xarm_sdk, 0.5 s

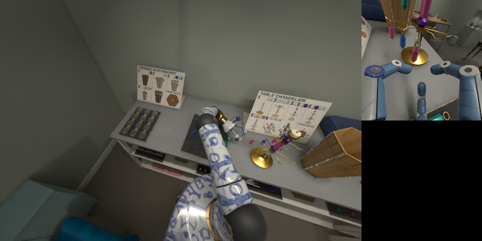R 515 -62 913, -39 -87 -31, -84 47 -26, 41, tips 0 -30 132, 24 14 132, -24 14 132. Base. Head 20 52. Camera 11 177 1608, 58 21 -79, 34 -94 0
arm.set_servo_cartesian([514.6, -61.5, 912.5, -139.6, -66.0, -157.1])
arm.set_gripper_position(246)
arm.move_thumb(0.0, -30.3, 132.5)
arm.move_index(24.1, 13.8, 131.6)
arm.move_middle(-24.0, 13.9, 131.8)
base.move(0.0, 0.0, 0.0)
head.move(19.9, 52.0)

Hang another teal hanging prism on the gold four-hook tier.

arm.set_servo_cartesian([501.8, -11.4, 894.2, -158.4, -22.5, -163.2])
arm.set_gripper_position(214)
arm.move_thumb(0.0, -26.8, 132.4)
arm.move_index(21.9, 12.9, 132.4)
arm.move_middle(-21.9, 13.0, 132.2)
base.move(0.0, 0.1, 0.0)
